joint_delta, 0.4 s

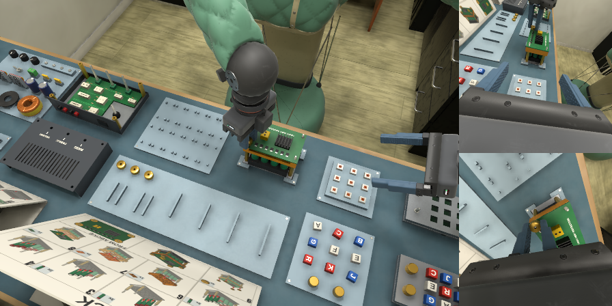R joints 133 4 -135 95 -41 57 165, 752 102 95, 0 1 -100, -95 31 0, 20. L joints 77 73 -71 101 148 -68 108, 728 373 137, 0 -91 -41, -100 0 0, 96. Torso joints 460. Base. Camera 1134 222 698, -47 -21 -86, -38 93 -1

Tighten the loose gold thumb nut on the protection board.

R501499499499502501505515 B500500500
